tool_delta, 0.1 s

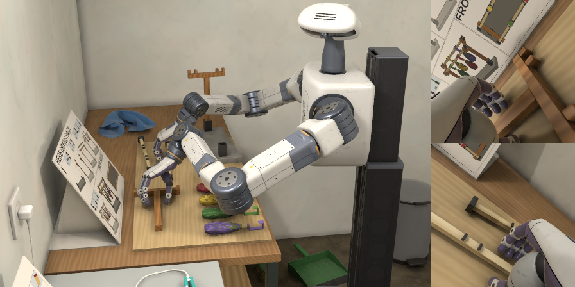R -184 803 1906, 0 100 0, -100 0 -9, 38, tips 15 20 124, 21 73 125, 4 73 125, -12 74 122, -28 76 109. L -195 801 1567, 3 94 -34, 99 1 12, 41, tips 15 -18 124, 21 -75 125, 4 -75 125, -12 -76 122, -27 -77 110. Base. Camera 827, -1 37 93, 100 2 0

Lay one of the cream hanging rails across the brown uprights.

R500500500500500500492t500504500i500496500m500495500r500494500l500494500 L500500500500500500499t500500499i500500500m500500500l500500500 B500500500
